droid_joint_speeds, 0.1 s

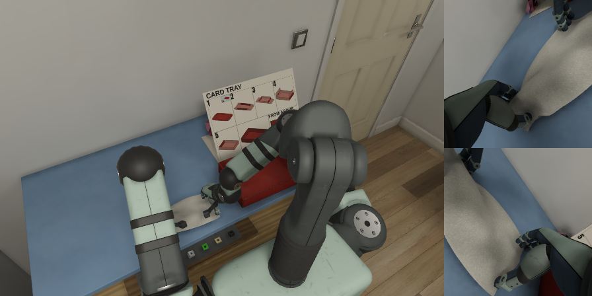R joints 108 11 54 114 55 35 3, 473 -42 14, 3 0 -100, 99 11 3, 71, tips 12 -6 104, 17 78 106, 4 78 105, -11 78 102. L joints 129 -8 2 123 -2 34 3, 475 155 14, 3 0 -100, -99 10 -3, 28, tips 13 -21 104, 17 -61 105, 4 -62 105, -10 -58 103. Torso joints 765. Base. Camera -87 206 911, 62 -33 -71, -47 -88 0

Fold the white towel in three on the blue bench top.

[0.00, 0.00, 0.00, 0.00, 0.00, 0.00, 0.00, 0.33, 0.006, 0.080, 0.001, 0.000, -0.032, 0.000, -0.001, -0.014, -0.001, 0.000, -0.010, 0.000, 0.00, 0.00, 0.00, 0.00, 0.00, 0.00, 0.00, 0.48, 0.000, 0.066, 0.005, -0.004, -0.058, 0.005, 0.000, -0.055, 0.005, 0.000, -0.058, 0.000, 0.000, 0.000, 0.000, 0.00]
